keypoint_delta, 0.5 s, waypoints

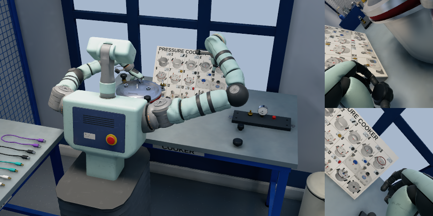R 241 783 1625, 0 100 0, 33 0 94, 28, tips 13 11 90, 13 67 91, 5 36 62. L -147 1011 1886, 0 100 0, -98 0 20, 19, tips 14 -17 91, 14 -60 92, 6 -37 56. Base. Camera 1924, -1 52 85, 100 1 0

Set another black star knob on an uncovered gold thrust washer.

R500500500501500505498500496t500500500i500500500m500500500 L528434480514501490485501513t500492498i501509497m500500497 B500500500
